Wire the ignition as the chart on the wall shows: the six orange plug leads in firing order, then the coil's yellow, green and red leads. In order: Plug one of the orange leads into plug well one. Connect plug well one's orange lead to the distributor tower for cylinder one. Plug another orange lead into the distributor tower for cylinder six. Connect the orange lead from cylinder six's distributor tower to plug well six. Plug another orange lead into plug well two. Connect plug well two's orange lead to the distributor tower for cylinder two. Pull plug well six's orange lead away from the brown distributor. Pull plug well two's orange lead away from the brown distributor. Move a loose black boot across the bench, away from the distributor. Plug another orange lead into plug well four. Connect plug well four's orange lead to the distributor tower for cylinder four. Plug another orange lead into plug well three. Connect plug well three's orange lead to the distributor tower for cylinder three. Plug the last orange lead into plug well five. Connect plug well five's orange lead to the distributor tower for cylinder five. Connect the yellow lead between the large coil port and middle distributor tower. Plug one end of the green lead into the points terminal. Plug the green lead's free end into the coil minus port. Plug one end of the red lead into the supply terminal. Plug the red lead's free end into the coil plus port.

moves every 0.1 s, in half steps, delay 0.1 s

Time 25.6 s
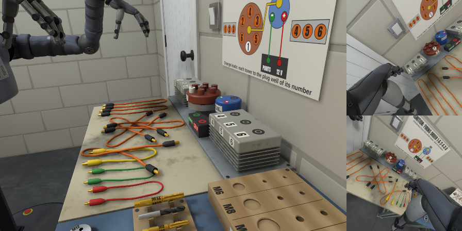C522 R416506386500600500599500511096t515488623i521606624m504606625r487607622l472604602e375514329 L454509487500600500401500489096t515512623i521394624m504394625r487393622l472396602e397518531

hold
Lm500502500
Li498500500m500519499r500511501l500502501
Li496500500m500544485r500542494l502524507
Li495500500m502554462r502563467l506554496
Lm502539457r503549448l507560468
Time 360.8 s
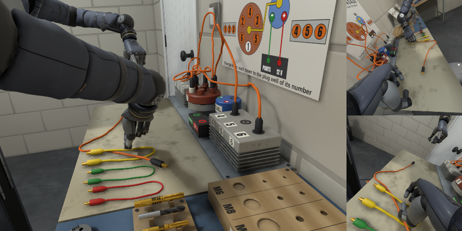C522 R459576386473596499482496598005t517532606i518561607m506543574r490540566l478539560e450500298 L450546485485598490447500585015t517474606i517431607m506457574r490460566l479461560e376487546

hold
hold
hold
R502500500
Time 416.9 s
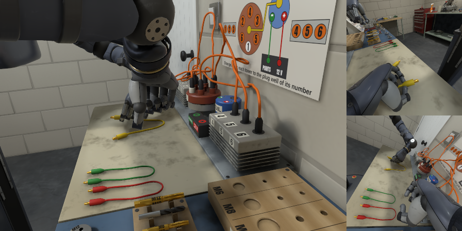C522 R478545351482598502514500599012t518528607i517566608m507543574r490540566l478539560e424487278 L447577435451587497495501600002t518466606i520442608m506455563r490457555l478459551e416523514

R481512539501486506500
R463524580501472513500
R457530595499466514500
R460528594499468514500e562564556
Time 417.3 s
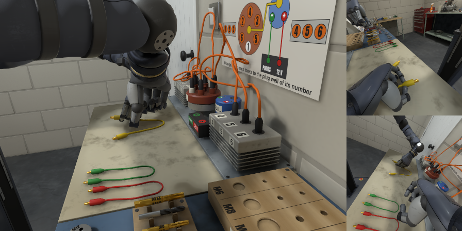C522 R471549364475597499497500600012t518528607i517566608m507543574r490540566l478539560e432498284 L447577435451587497495501600002t518466606i520442608m506455563r490457555l478459551e416523514

R458530593499468514500
R458530593499468514500
R458530593497466514500
R460532594495466513500
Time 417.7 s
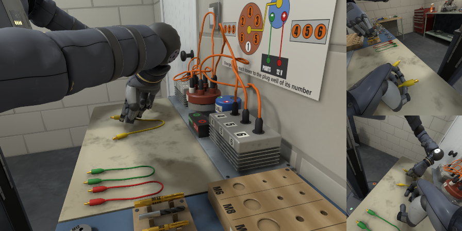C522 R461556384466593490473500596012t518528607i517566608m507543574r490540566l478539560e445511300 L446577435451587497495500600002t518466606i520442608m506455563r490457555l478459551e416523514

R460532592495468513500
R461534586497470514500
R466540573501474515500
R473548558503476513500
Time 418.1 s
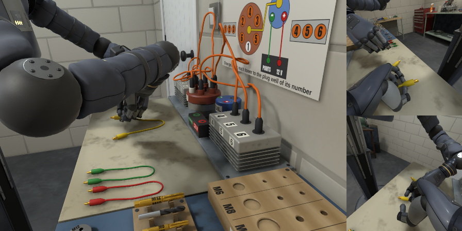C522 R453564402459589479452498587012t518528607i517566608m507543574r490540566l478539560e454522321 L447577435451587497495501600002t518466606i520442608m506455563r490457555l478459551e416523514

R482558537509480514500
R490562520512486513500
R496540507509492508500e496514520
R500514502
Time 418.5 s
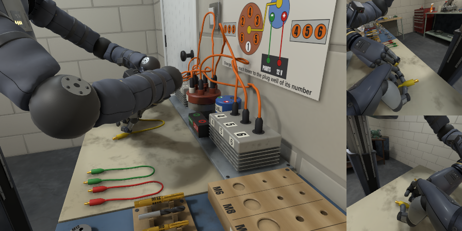C522 R450575407454586480442488581012t518528607i517566608m507543574r490540566l478539560e453528330 L447577435451587497495501600002t518466606i520442608m506455563r490457555l478459551e416523514

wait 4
R500498500
hold
R500498500
hold
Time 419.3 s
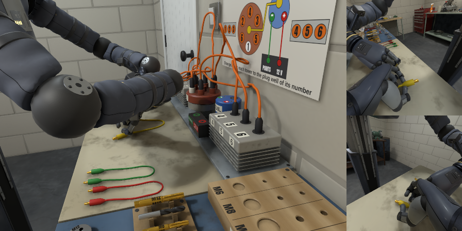C522 R450575407454586480442488581012t518528607i517566608m507543574r490540566l478539560e454528330 L447577435451587497495501600002t518466606i520442608m506455563r490457555l478459551e416523514

hold
R497518503
R496534507500502500500
R496536507 Lt502490495
R500528502
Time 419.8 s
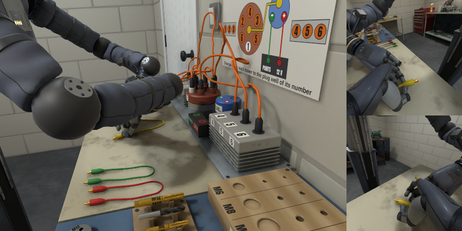C522 R450578408454586480443488581012t518528607i517566608m507543574r490540566l478539560e453529331 L447577435451587497495501600002t518466606i520442608m506455563r490457555l478459551e416523514

R500516500
hold
hold
R498504500t498499501
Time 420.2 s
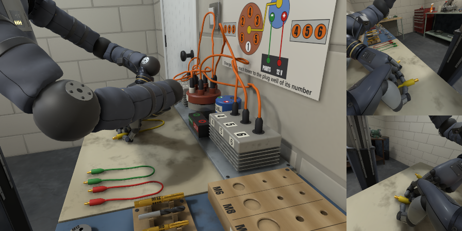C522 R450582409454587480443488581011t519529606i517566608m507543574r490540566l478539560e452530333 L446577435451587497495501600002t519466606i520442608m506455563r490457555l478459551e416523514

Rt499502501i501496500
Rt499504501i501495500
Rt499504500i501495500
Ri500495500
Ri500495500
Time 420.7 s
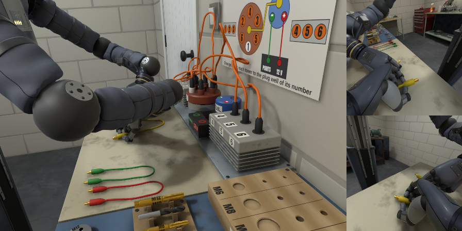C522 R450582409454587480443488581005t519532606i518561608m507543574r490540566l478539560e452530332 L447577435451587497495501600002t519466606i520442608m506455563r490457555l478459551e416523514

Rt499501499i500496498
Rt500511495i503487493m500500498r500500498l501500498
Rt501520489i504480487m500500497r500500497
Rt502523487i504479485m500500497l501500497
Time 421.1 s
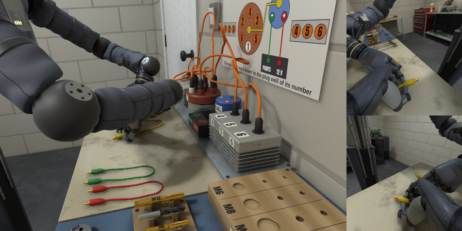C522 R450582409454587481443488581003t519533605i519558607m507543573r490540565l479539559e452530332 L446577435451587497495501600002t519466607i520442608m506455563r490457555l478459551e416523514

Ri503479485m500500497r500500497
Rm500500497r500500497l500500498
Rm500500497l500500498
Rm500500497r499500497l500500498
